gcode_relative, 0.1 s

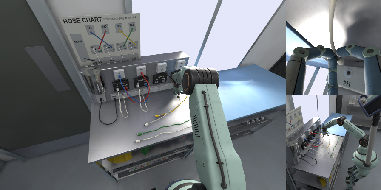R 636 -306 35, 21 -45 -87, 84 53 -8, 4, tips 0 -6 133, 11 8 134, -9 3 131. Base. Head -15 45. Camera 50 189 696, 68 -18 -71, -26 -97 0

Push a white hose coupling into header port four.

G91 G1 X2.4 Y0.5 Z2.0 A0.0 B0.0 C2.0 S0.0
